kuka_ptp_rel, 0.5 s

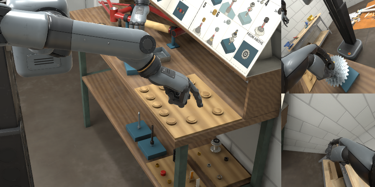R joints 64 147 -75 140 -95 37 -135, 378 -388 363, 9 -3 -100, 94 -34 9, 0, tips 35 77 95, 30 110 121, 6 40 65, -13 38 60. L joints 59 85 -98 70 -36 77 42, 446 427 162, 0 0 -100, 39 92 0, 33, tips 17 -20 124, 26 -70 125, 6 -70 125, -13 -42 57. Torso joints 792. Base. Camera 53 -1368 1094, 19 81 -56, 97 -22 0

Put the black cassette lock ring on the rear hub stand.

L: PTP_REL {A1 0.96, A2 -1.48, A3 -0.05, A4 -1.41, A5 -2.78, A6 2.62, A7 -3.15}
L: GRIP(18.2)
L: SET_thumb({thumb_x 0.5, thumb_y 1.3, thumb_z 0.2})
L: SET_index({index_x 0.0, index_y -1.5, index_z 0.1})
L: SET_middle({middle_x 0.0, middle_y -0.9, middle_z 0.2})
